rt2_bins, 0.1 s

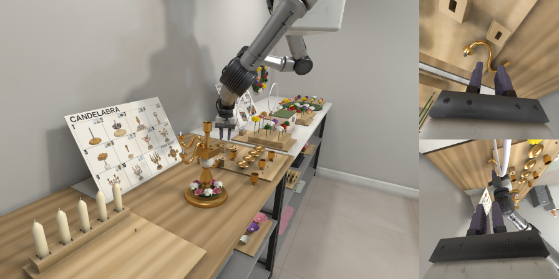R 222 -255 301, 28 49 -82, -86 50 0, 15. L 271 -85 67, 0 0 -100, 99 -16 0, 26. Base. Camera 333 1071 473, 1 -94 -34, -100 -2 2

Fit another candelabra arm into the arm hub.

0 128 128 128 128 128 128 215 128 128 128 128 128 128 184 128 128 128
